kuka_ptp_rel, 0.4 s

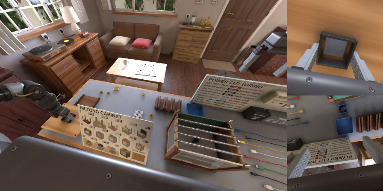R joints 142 33 -132 89 -85 42 132, 520 -359 1233, 0 0 -100, 0 100 0, 110. L joints 96 86 -125 100 -61 -4 -80, 324 608 832, 0 0 -100, -4 -100 0, 65. Torso joints 762. Base. Head 12 50. Camera 125 17 1453, 63 13 -77, 21 -98 0

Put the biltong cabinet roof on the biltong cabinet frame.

R: PTP_REL {A1 0.18, A2 0.12, A3 0.14, A4 0.36, A5 -0.04, A6 -0.05, A7 0.27}
L: PTP_REL {A1 3.64, A2 -8.93, A3 5.87, A4 -0.39, A5 -8.78, A6 3.38, A7 9.04}
L: GRIP(53.0)
